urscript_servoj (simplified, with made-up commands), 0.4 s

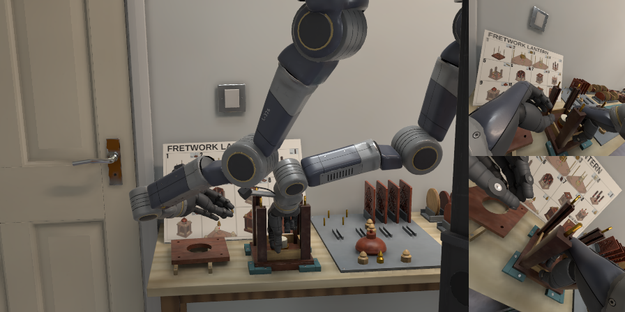R joints -33 27 -38 55 -22 -81 101, 425 72 53, 1 0 -100, 87 -49 1, 11, tips 15 34 124, 24 61 126, 6 60 125, -10 40 60, -22 41 55. L joints 21 39 11 23 62 -94 -60, 502 167 145, -36 -80 -49, -83 51 -22, 11, tips 15 -34 124, 21 -60 126, 4 -60 125, -12 -60 122, -28 -62 109. Torso joints 770. Base. Camera -661 887 581, 82 -53 -21, -54 -84 -3
right: servoj([-0.5709, 0.4636, -0.6569, 0.9633, -0.3787, -1.4209, 1.7570])
right: rq_move(225)
right: set_thumb([0.015, 0.034, 0.124])
right: set_index([0.024, 0.061, 0.126])
right: set_middle([0.006, 0.060, 0.125])
right: set_ring([-0.010, 0.040, 0.060])
right: set_little([-0.022, 0.041, 0.055])
left: servoj([0.3735, 0.6753, 0.1956, 0.4062, 1.0888, -1.6469, -1.0485])
left: rq_move(226)
left: set_thumb([0.015, -0.034, 0.124])
left: set_index([0.021, -0.060, 0.126])
left: set_middle([0.004, -0.060, 0.125])
left: set_ring([-0.012, -0.060, 0.122])
left: set_little([-0.028, -0.062, 0.109])
set_torso([0.770])
set_base([0.000, 0.000, 0.0000])

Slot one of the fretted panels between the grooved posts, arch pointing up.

right: servoj([-0.5310, 0.4743, -0.6340, 1.2452, -0.3810, -1.6593, 1.5955])
right: rq_move(222)
right: set_thumb([0.015, 0.033, 0.124])
right: set_ring([-0.010, 0.040, 0.063])
right: set_little([-0.022, 0.041, 0.057])
left: servoj([0.3740, 0.6766, 0.1955, 0.4038, 1.0885, -1.6466, -1.0495])
left: rq_move(227)
left: set_middle([0.004, -0.059, 0.126])
set_base([0.000, 0.000, 0.0001])
